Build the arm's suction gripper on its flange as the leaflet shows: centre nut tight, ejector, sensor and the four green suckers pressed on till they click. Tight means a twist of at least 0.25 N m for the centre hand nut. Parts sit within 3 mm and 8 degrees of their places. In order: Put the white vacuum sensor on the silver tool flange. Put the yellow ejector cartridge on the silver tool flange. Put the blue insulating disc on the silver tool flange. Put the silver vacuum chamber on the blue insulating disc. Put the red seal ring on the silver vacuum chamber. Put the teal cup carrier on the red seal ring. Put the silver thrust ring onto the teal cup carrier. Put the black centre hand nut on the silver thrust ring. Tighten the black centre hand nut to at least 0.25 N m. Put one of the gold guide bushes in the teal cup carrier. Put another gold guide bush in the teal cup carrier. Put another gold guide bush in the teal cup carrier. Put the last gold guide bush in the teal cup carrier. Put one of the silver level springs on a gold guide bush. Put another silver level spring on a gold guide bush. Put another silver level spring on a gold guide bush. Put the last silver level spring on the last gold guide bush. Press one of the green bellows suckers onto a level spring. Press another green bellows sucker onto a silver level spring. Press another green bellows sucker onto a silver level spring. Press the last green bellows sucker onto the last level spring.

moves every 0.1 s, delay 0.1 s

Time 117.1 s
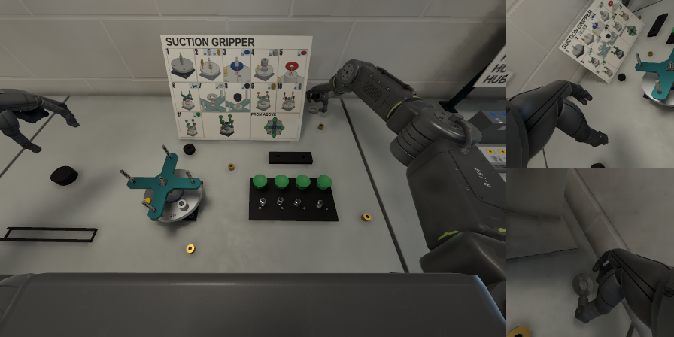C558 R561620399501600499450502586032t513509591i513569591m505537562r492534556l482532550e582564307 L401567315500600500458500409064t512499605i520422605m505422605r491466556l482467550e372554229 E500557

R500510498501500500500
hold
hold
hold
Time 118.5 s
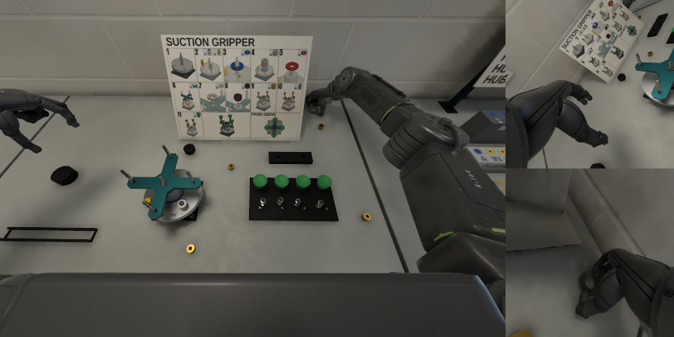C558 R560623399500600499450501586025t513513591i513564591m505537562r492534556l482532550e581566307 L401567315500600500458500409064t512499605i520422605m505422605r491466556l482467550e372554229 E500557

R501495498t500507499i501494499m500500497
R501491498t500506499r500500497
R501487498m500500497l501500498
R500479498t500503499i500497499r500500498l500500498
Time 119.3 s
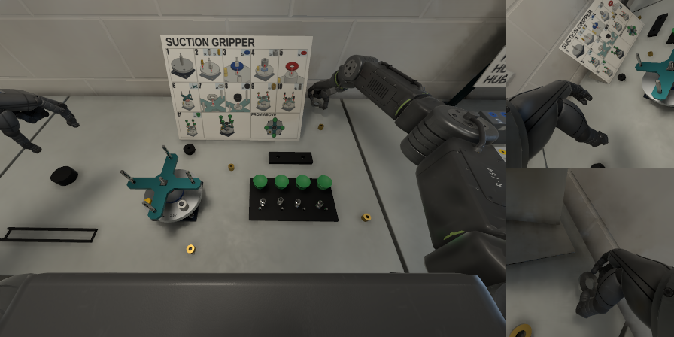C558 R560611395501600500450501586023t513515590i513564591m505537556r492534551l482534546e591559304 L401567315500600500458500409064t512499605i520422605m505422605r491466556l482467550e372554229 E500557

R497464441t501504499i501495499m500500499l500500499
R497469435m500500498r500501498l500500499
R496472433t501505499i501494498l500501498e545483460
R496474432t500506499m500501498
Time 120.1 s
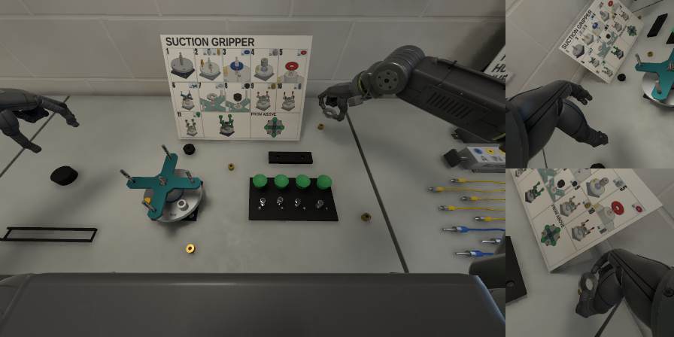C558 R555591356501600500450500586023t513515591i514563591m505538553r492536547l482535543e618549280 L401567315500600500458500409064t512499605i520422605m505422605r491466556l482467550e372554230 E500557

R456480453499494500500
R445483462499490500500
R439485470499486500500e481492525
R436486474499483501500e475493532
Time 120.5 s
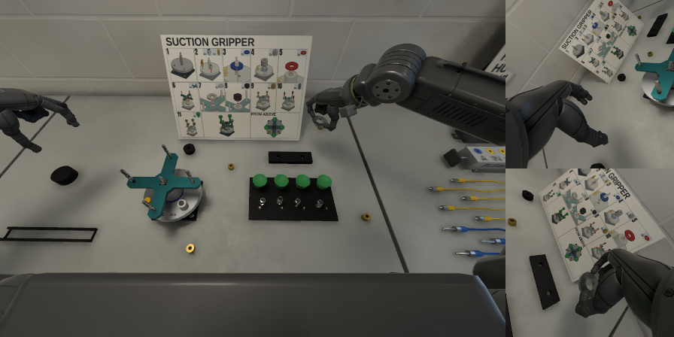C558 R540586342501600500442501582023t514515591i514563592m505538553r492536547l482535543e616548283 L401567315500600500458500409064t512499605i520422605m505422605r491466556l482467550e372554230 E500557

R435487476500481501500e470493535
R434487476500481501500e466492536
R434487476500480501500
R434488476500480501500
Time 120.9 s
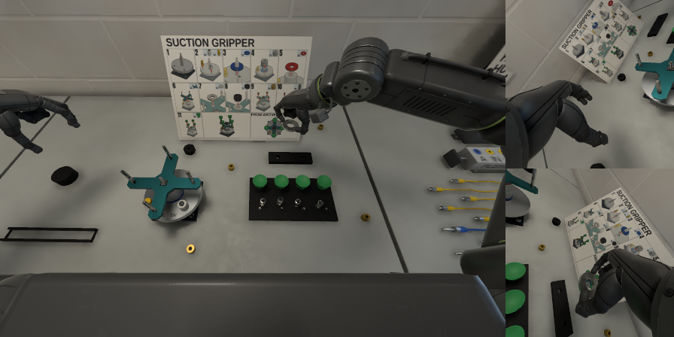C558 R518582335501600500426501568023t514515591i514563592m505538553r492536547l482535543e606545294 L401567315500600500458500409064t512499605i520422605m505422605r491466556l482467550e372554230 E500557

R435488476500480501500
R435488476500481501500
R437489477500482501500
R446494480500485501500
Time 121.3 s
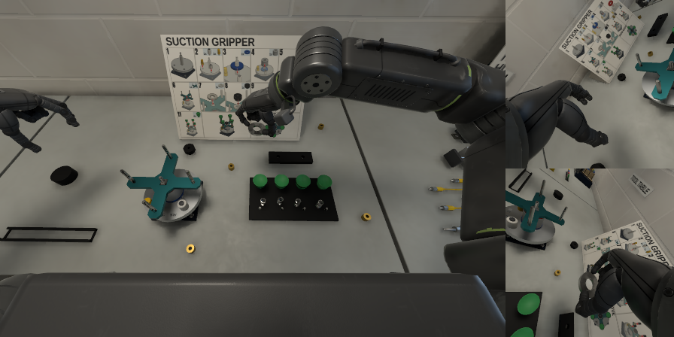C558 R497578328501600500414501550023t514515591i514563592m505538553r492536547l482535543e591543305 L401567315500600500458500409064t512499605i520422605m505422605r491466556l482467550e372554230 E500557

R458499484501489501500
R474503490e477500510
R488505494e488501505
R497504497e497500501
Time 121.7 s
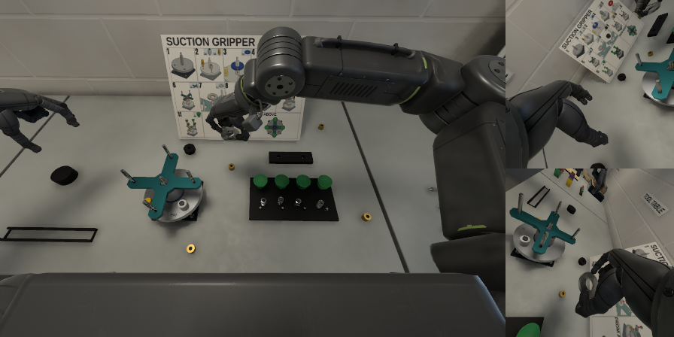C558 R486579324500600500409500542023t514515591i514563592m505538553r492536547l482535543e582543309 L401567315500600500458500409064t512499605i520422605m505422605r491466556l482467550e373554229 E500557

R500504498
hold
hold
hold
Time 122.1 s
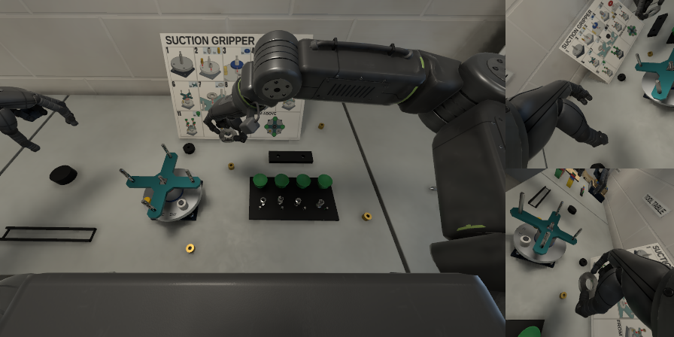C558 R486579324500600501409500542023t514515591i514563592m505538553r492536547l482535543e582542309 L401566315500600500458500409064t512499605i520422605m505422605r491466556l482467550e372554230 E500557

hold
B500501500
B496507500
B489518500
B482531500
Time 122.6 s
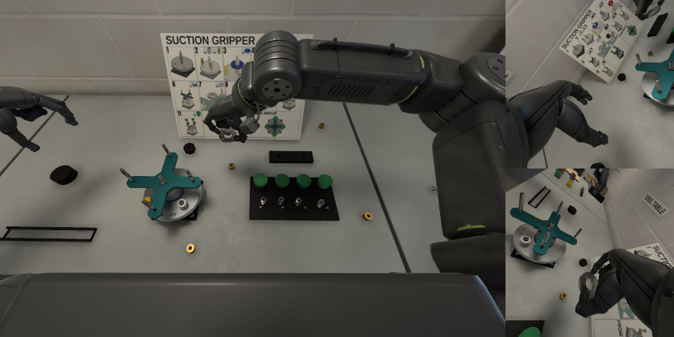C558 R485579323499600500409499542023t514515591i514563592m505538553r492536547l482535543e579542307 L401566314500600500458499409064t512499605i520422605m505422605r491466556l482467550e369554228 E500557

B476541500
B473547500
B472549500
B473547500
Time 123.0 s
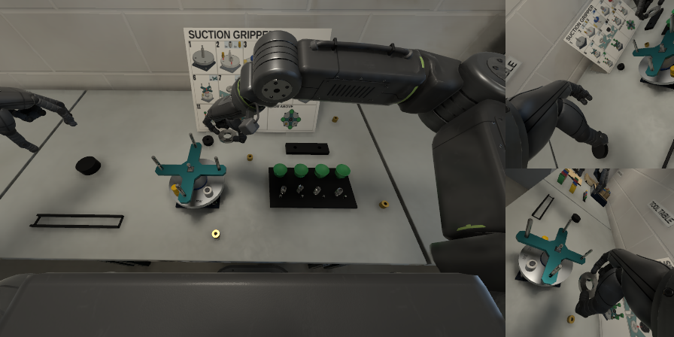C558 R486578323500600501409500542023t514515591i514563592m505538553r492536547l482535543e580542308 L401566315500600500458500409064t512499605i520422605m505422605r491466556l482467550e370554228 E500557

Rt499508498m500500499 B476541500
B482531500
B489519500
hold
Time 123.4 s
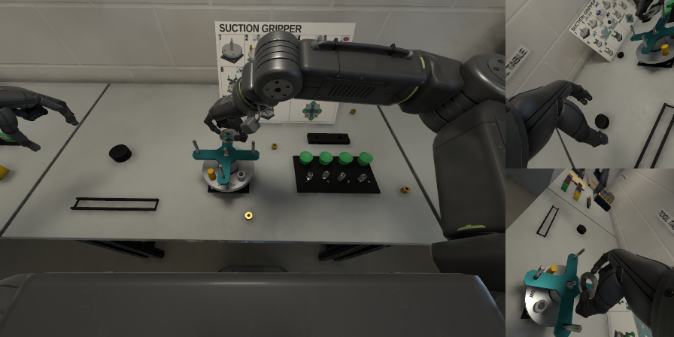C558 R487579324500600501409500542023t513515591i514563592m505538552r492536547l482535543e584542309 L402566315500600500458500409064t512499605i520422605m505422605r491466556l482467550e373554231 E500557

hold
hold
hold
hold
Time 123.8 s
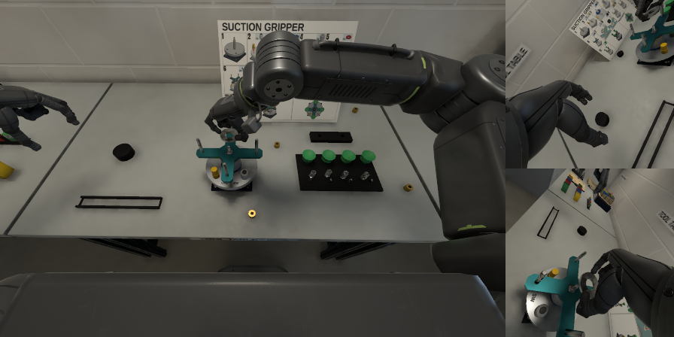C558 R486579324500600500409499542023t513515591i514563592m505538552r492536547l482535543e581542309 L401566315500600500458500409064t512499605i520422605m505422605r491466556l482467550e372554229 E500557

hold
hold
hold
hold
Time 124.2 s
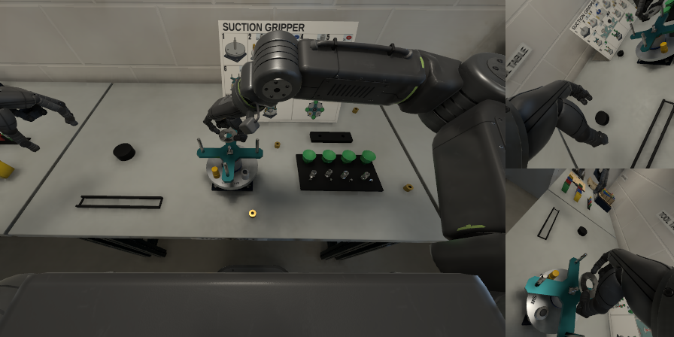C558 R486579324500600501409500542023t513515591i514563592m505538552r492536547l482535543e582542309 L401566315500600500458500409064t512499605i520422605m505422605r491466556l482467550e373554230 E500557

hold
hold
hold
hold
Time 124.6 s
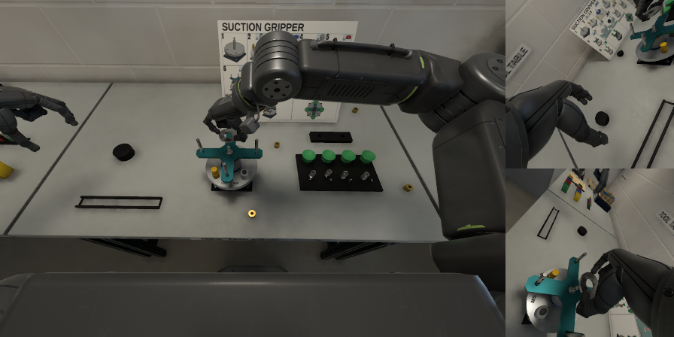C558 R486579324500600501409500542023t513515591i514563592m505538552r492536547l482535543e582542309 L401566315500600500458500409064t512499605i520422605m505422605r491466556l482467550e372554230 E500557

hold
Rt501507498i501492497
hold
R501501499
R500506499
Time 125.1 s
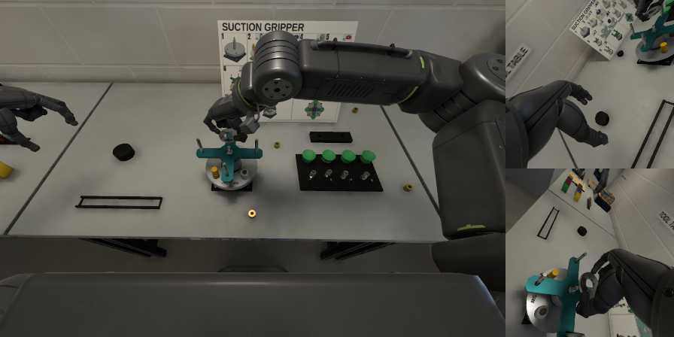C558 R486579324500600501409500542023t513515591i514563592m505538552r492536547l482535543e582542309 L401566315500600500458500409064t512499605i520422605m505422605r491466556l482467550e372554230 E500557

R500512499
R499515498
R499516498
R499513498
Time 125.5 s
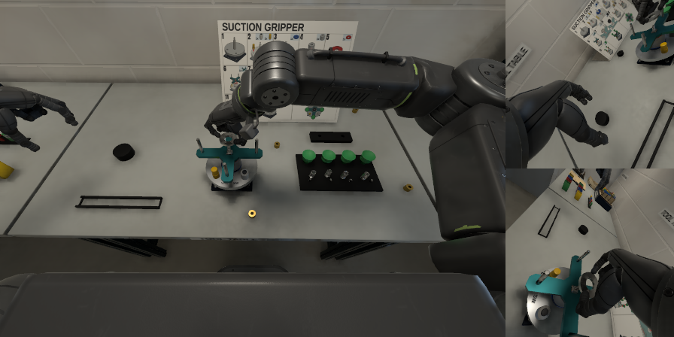C558 R485583324500600501409500542023t513515591i514563592m505538552r492536547l482535543e582544309 L401566315500600500458500409064t512499605i520422605m505422605r491466556l482467550e372554230 E500557

R500510499
R501506499
R501504499
hold
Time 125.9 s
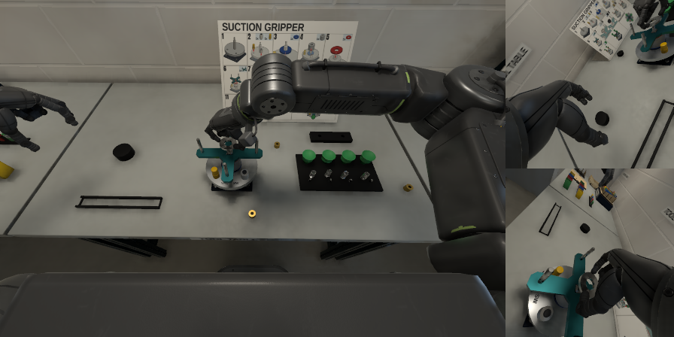C558 R485586323500600501409500542023t513515591i514563592m505538552r492536547l482535543e582546309 L401566315500600500458500409064t512499605i520422605m505422605r491466556l482467550e372554230 E500557

R501501499
hold
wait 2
R501501499
R501503499
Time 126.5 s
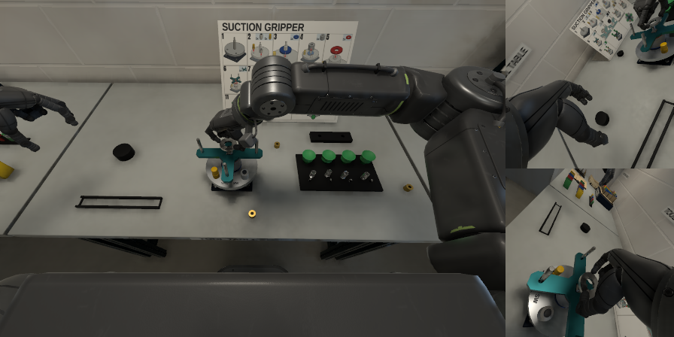C558 R485587324500600501409500542023t513515591i514563592m505538552r492536547l482535543e582546309 L401566315500600500458500409064t512499605i520422605m505422605r491466556l482467550e372554230 E500557

R501504499
R501505499
R501506499
R501506499
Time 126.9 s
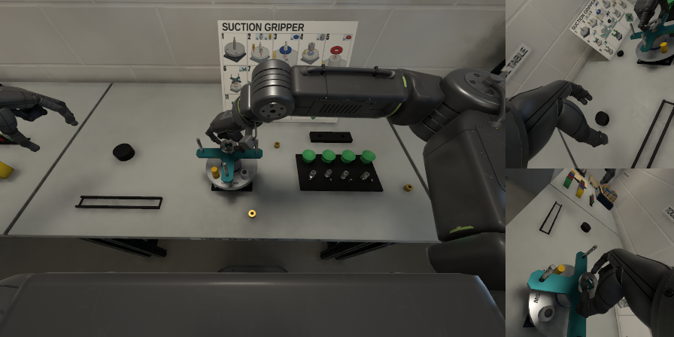C558 R485588324500600500409500542023t513515591i514563592m505538552r492536547l482535543e582548309 L401566315500600500458500409064t512499605i520422605m505422605r491466556l482467550e372554230 E500557

R501506499
R501505499
R501506499
R501506499
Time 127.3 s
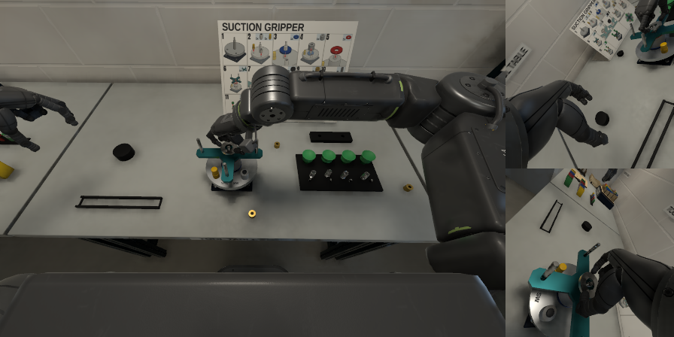C558 R485590324500600501409500542023t513515591i514563592m505538552r492536547l482535543e582549309 L401566315500600500458500409064t512499605i520422605m505422605r491466556l482467550e372554230 E500557

R501506499
R501506499
R501505499
R501505499
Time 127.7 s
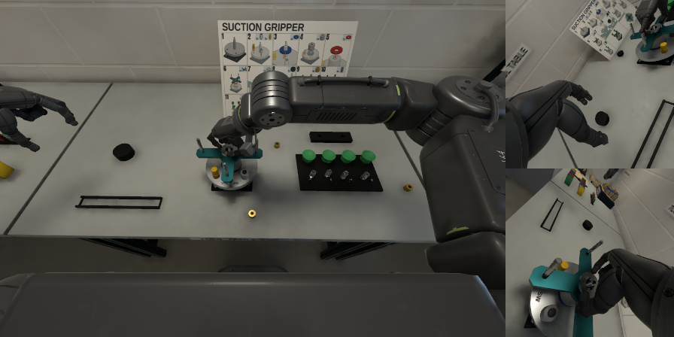C558 R485593324500600501409500542023t513515591i514563592m505538552r492536547l482535543e582550309 L401566315500600500458500409064t512499605i520422605m505422605r491466556l482467550e372554230 E500557

R501504499
R501504499
R501503499
hold
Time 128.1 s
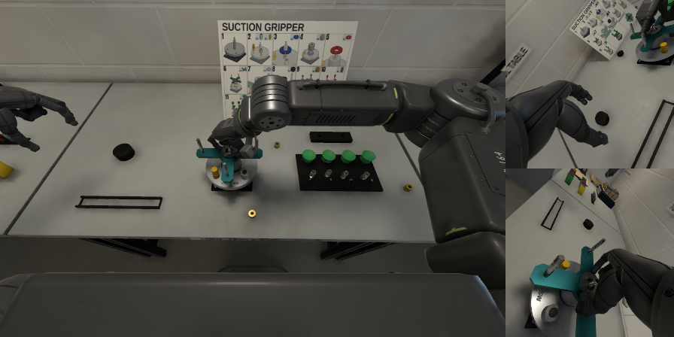C558 R485594324500600501409500542023t513515590i514563591m505538552r492536547l482535543e582551309 L401566315500600500458500409064t512499605i520422605m505422605r491466556l482467550e372554230 E500557

R501499499
hold
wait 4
Rt500504500i500495499
Rt500501500i500499500
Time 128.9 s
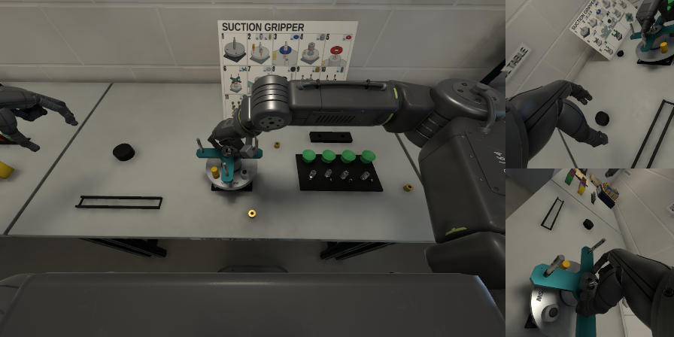C558 R485594324500600501409500542023t513515591i513563591m505538552r492536547l482535543e582551309 L401566315500600500458500409064t512499605i520422605m505422605r491466556l482467550e372554230 E500557

Rt500499500i500501500
Rt500498500i500502500
Rt498497500i500503500
Rt499496500i500505500m500499504r500499503l500499502
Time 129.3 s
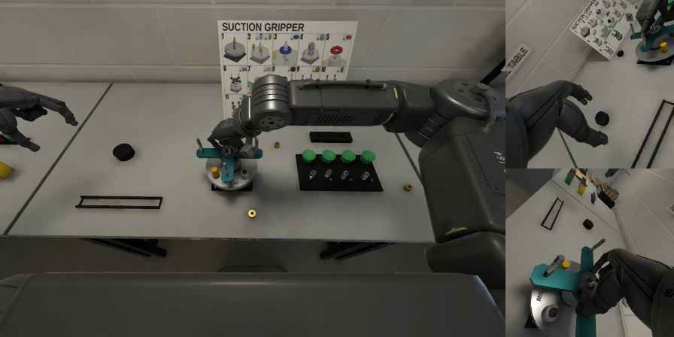C558 R485594324500600501409500542026t513513591i513565592m505538552r492536547l482535543e582551309 L401566315500600500458500409064t512499605i520422605m505422605r491466556l482467550e372554230 E500557

Ri499504500m500498506
Rm500499507r500498506l500498505
Rm500500505l500500503
Rm500500504r500500503l500500503
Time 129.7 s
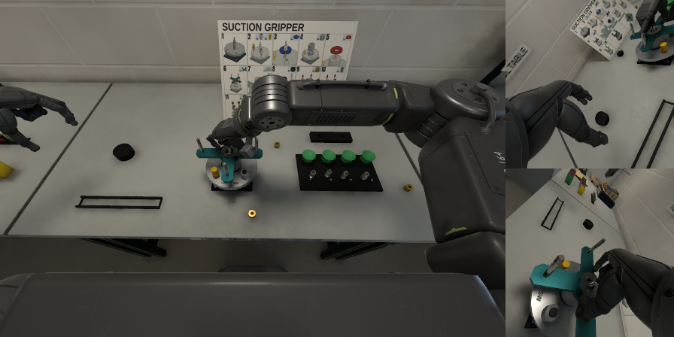C558 R485594324500600501409500542030t512510591i513569592m505536559r492534552l482533547e582551309 L401566315500600500458500409064t512499605i520422605m505422605r491466556l482467550e372554230 E500557

R501496499r500500502l501499502
R501486499m500500503l501499502
R501475499m500501503
R501466498m500501501r500500501
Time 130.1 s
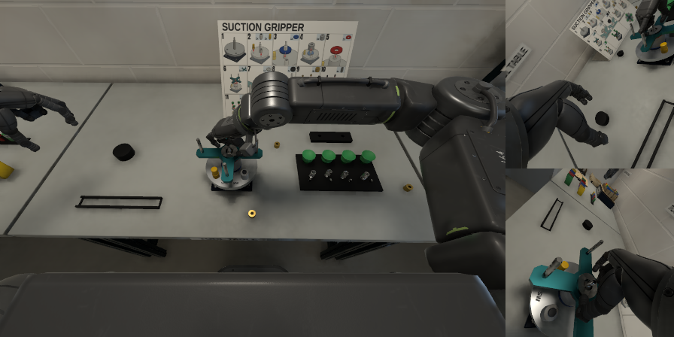C558 R485590324500600501409500542030t512510591i513569592m505536562r492534554l482533549e582549309 L401566315500600500458500409064t512499605i520422605m505422605r491466556l482467550e372554230 E500557

R501467498
R501477498
hold
hold
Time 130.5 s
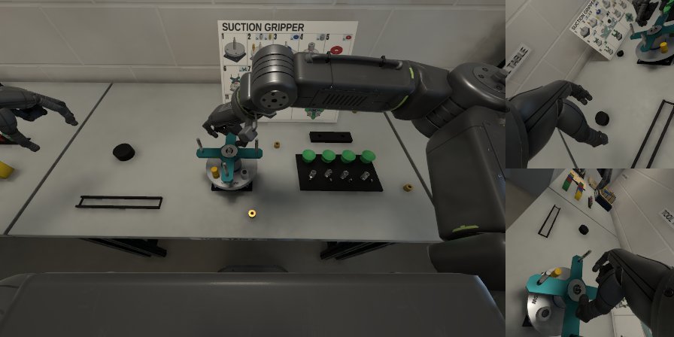C558 R485582323500600501409500542030t512510591i513569592m505537562r492534555l482533550e582545310 L401566315500600500458500409064t512499605i520422605m505422605r491466556l482467550e372554230 E500557

hold
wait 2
Rt501499502i500502503
Rt502494509i499508510
Rt501487512i499515512
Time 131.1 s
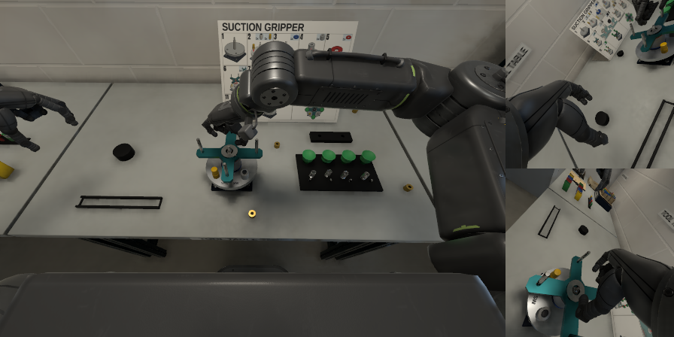C558 R485582323500600501409500542033t513509594i512572596m505537562r492534555l482533550e581545309 L401566315500600500458500409064t512499605i520422605m505422605r491466556l482467550e372554230 E500557

Rt499482510i500517508
Rt499485504i501509503
Rt500493501i501504500
Rt500497499
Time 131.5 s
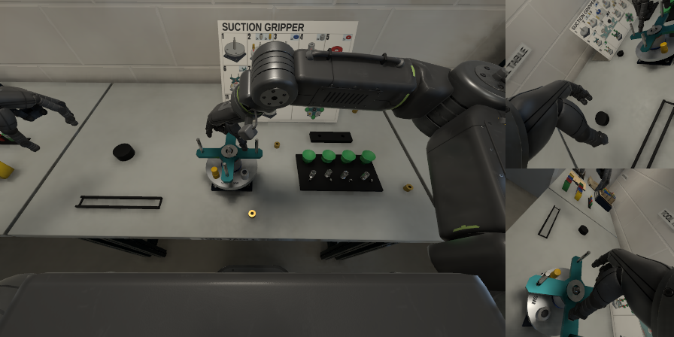C558 R485582323500600501409500542060t513490603i512588604m505537562r492534555l482533550e581545309 L401566315500600500458500409064t512499605i520422605m505422605r491466556l482467550e372554230 E500557

hold
hold
R501493512500499500500t499504502i500498501
R501488527500498500500t500510502i500493502
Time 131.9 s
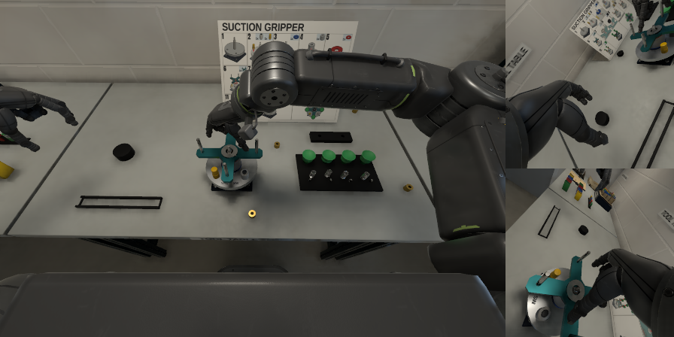C558 R485581324500600501409500541060t513490603i512589604m505537562r492534555l482533550e581545310 L401566315500600500458500409064t512499605i520422605m505422605r491466556l482467550e372554230 E500557

R501488546500496500500t500513501i500489501
R502493560500495500500t500512500i500488501
R502505567500494500500t500509499i500492499e481508506
R502516568500494501500t500504500i500498500e477512507
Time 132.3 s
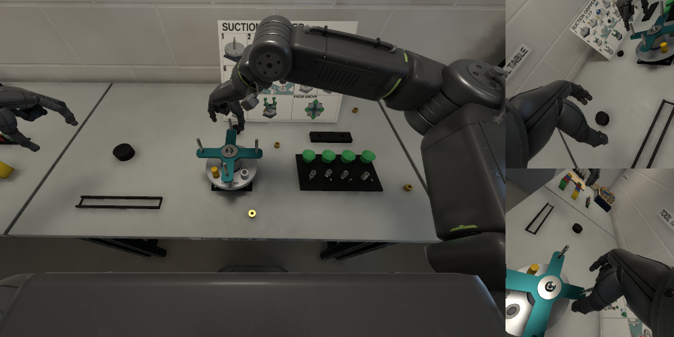C558 R485579341500600500407501537038t513505605i512575606m505537562r492534555l482533550e577545311 L401566315500600500458500409064t512499605i520422605m505422605r491466556l482467550e372554230 E500557

R502532561501494501500t500502500i500497500e473521508
R502545554501494501500e473528506
R502556544501494500500
R502561537501495500500
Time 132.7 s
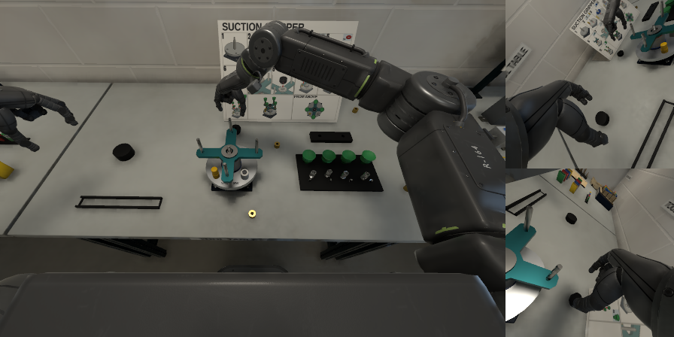C558 R485591360500600499405500530035t513507605i513572606m505537562r492534555l482533550e569553313 L401566315500600500458500409064t512499605i520422605m505422605r491466556l482467550e372554230 E500557

R502557527501496500500
R502548518501497500500
R501533510
R501520504
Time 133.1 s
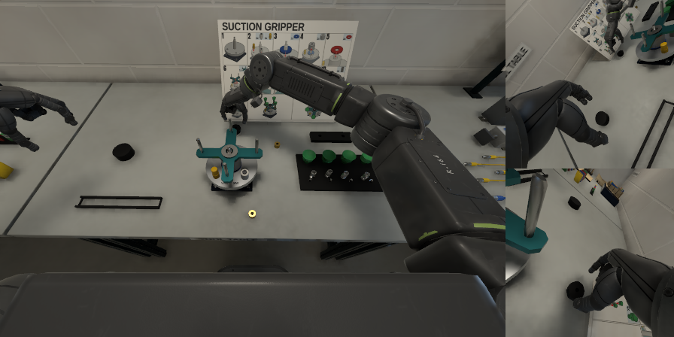C558 R485608368500600499403500526035t513507605i513572606m505537562r492534555l482533550e562562313 L401566315500600500458500409064t512499605i520422605m505422605r491466556l482467550e372554230 E500557

R501511501
R501506499501500500500
hold
hold
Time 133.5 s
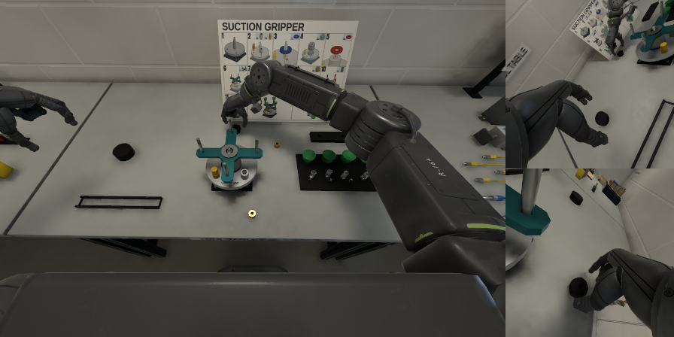C558 R485611368500600500403500526035t513507605i513572606m505537562r492534555l482533550e561563312 L401566315500600500458500409064t512499605i520422605m505422605r491466556l482467550e372554230 E500557

R501500499
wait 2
R501506499
R501513499
R501517498
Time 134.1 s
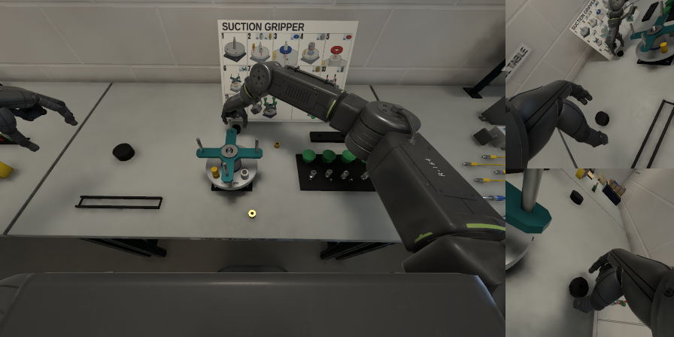C558 R485612368500600500403500526035t513507605i513572606m505537562r492534555l482533550e561564312 L401566315500600500458500409064t512499605i520422605m505422605r491466556l482467550e372554230 E500557

R500516498
R501511498
hold
R501501499
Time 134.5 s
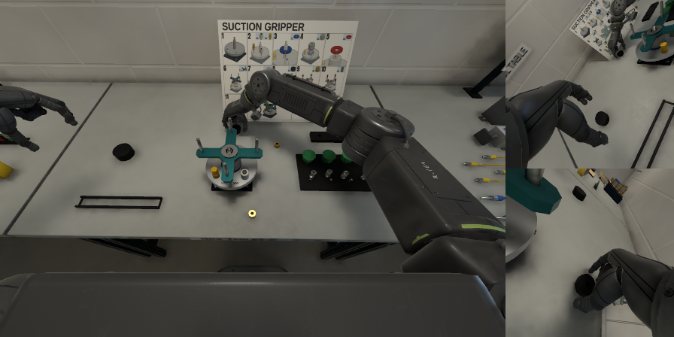C558 R485617368500600500403500526035t513507605i513572606m505537562r492534555l482533550e561567312 L401566315500600500458500409064t512499605i520422605m505422605r491466556l482467550e372554230 E500557

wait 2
Rt500504500i500496500
hold
Rt500504500
Rt500504500i500496500
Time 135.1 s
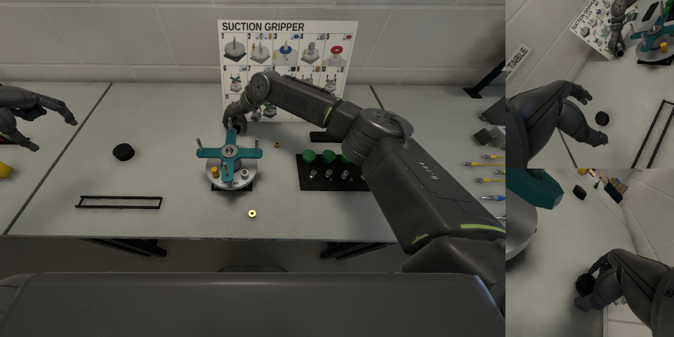C558 R485617368500600500403500526030t513510605i513568606m505537562r492534555l482533550e561567312 L401566315500600500458500409064t512499605i520422605m505422605r491466556l482467550e372554230 E500557

Rt500504500i500495500
Rt500504500i500495500
Rt500504500i500494500
Rt500504500i500494500
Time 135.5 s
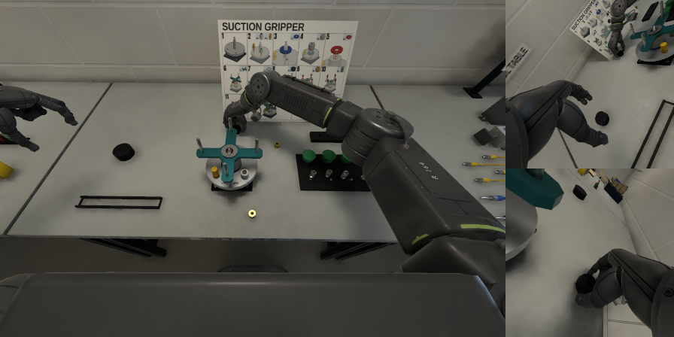C558 R485617368500600500403500526023t513515605i513563606m505537562r492534555l482533550e561567312 L401566315500600500458500409064t512499605i520422605m505422605r491466556l482467550e372554230 E500557

Rt500504500i500493500
Ri501495499
Rt500508499i501491498m500500498r500500498l500500499
Rt501513498i502488497m500500497l500500498
